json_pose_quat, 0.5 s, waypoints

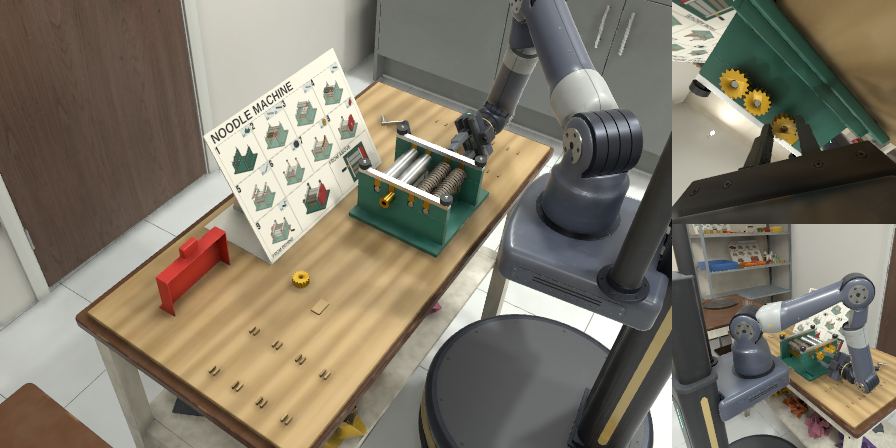R 354 -95 848, 10 99 0, -50 5 -87, 33. Base. Camera 5 1105 1791, 35 -64 -69, -87 -49 1
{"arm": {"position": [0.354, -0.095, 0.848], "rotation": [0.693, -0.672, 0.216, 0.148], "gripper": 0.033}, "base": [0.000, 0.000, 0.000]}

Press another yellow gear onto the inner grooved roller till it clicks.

{"arm": {"position": [0.355, -0.092, 0.848], "rotation": [0.692, -0.673, 0.218, 0.147], "gripper": 0.000}}
